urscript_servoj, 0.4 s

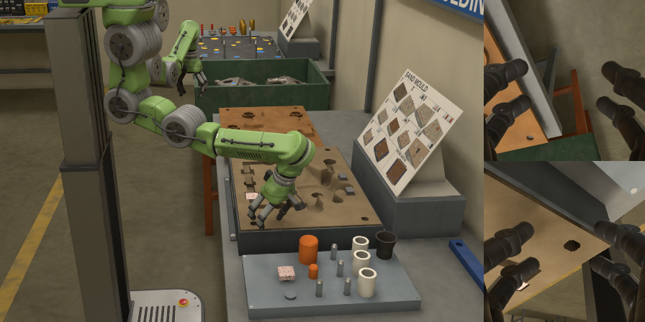R joints 26 -11 73 31 128 150 -125, 418 -319 123, -23 29 -93, -78 -63 0, 51, tips 19 -33 146, 18 33 147, -18 33 146, -18 -33 147. L joints 72 -24 77 60 62 -150 -28, 202 560 195, 0 0 -100, -95 32 0, 63, tips 18 39 147, 18 -39 147, -18 -39 147, -18 39 146. Torso joints 798. Base. Camera 262 -1553 891, 6 90 -43, 100 -7 0
servoj([0.4602, -0.1902, 1.2783, 0.5495, 2.2381, 2.6186, -2.1765]) # right
rq_move(152) # right
set_thumb([0.019, -0.033, 0.146]) # right
set_index([0.018, 0.033, 0.147]) # right
set_middle([-0.018, 0.033, 0.146]) # right
set_ring([-0.018, -0.033, 0.147]) # right
servoj([1.2501, -0.4221, 1.3517, 1.0504, 1.0771, -2.6151, -0.4966]) # left
rq_move(128) # left
set_thumb([0.018, 0.039, 0.147]) # left
set_index([0.018, -0.039, 0.147]) # left
set_middle([-0.018, -0.039, 0.147]) # left
set_ring([-0.018, 0.039, 0.146]) # left
set_torso([0.798])
set_base([0.000, 0.000, 0.0000])

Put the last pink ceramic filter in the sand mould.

servoj([0.6047, -0.0358, 1.0908, 0.6010, 2.3248, 2.5708, -1.9715]) # right
set_index([0.018, 0.034, 0.147]) # right
servoj([1.2500, -0.4226, 1.3515, 1.0515, 1.0763, -2.6149, -0.4969]) # left
set_index([0.018, -0.040, 0.147]) # left
set_ring([-0.018, 0.039, 0.147]) # left
set_base([0.000, 0.000, 0.0001])
